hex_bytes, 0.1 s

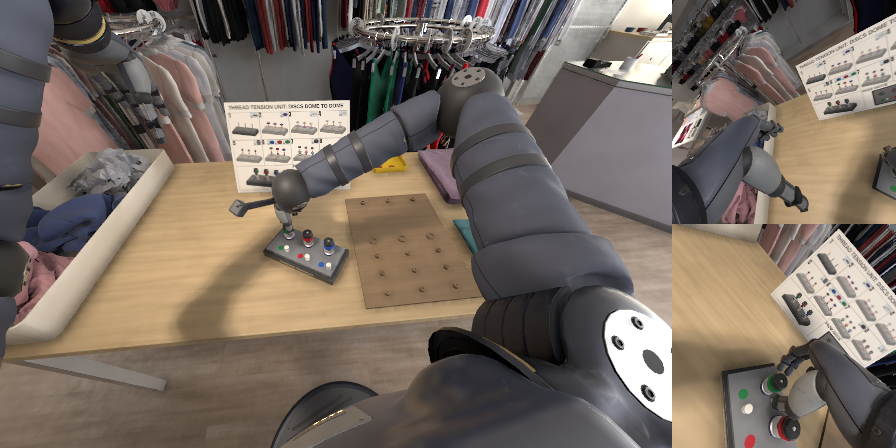R -134 456 413, 1 100 0, -39 0 92, 34, tips 15 22 124, 24 71 125, 6 71 125, -10 40 66, -21 39 60. L -305 167 391, 0 100 0, 47 0 -88, 96, tips 15 12 123, 21 -106 124, 4 -106 125, -13 -107 122, -28 -104 102. Base. Camera 544, 0 74 67, 100 0 0

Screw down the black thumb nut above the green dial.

8057F97FF7FC8055AAA62800800800800800800800800800800800800800800800800800800800800800000800800800800800800800800800800800800800800800800800800
